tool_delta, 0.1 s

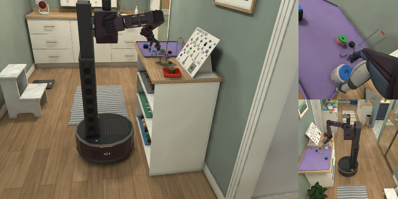R 66 546 1937, -1 100 2, 84 0 54, 70, tips 13 -2 104, 20 80 105, 5 82 105, -8 35 52, -18 33 47. Base. Camera 1463, 2 46 89, 100 -5 0

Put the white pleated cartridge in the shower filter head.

R499500504500518500498t500502500i500499500m500499500r500498503l501500502 B500500500
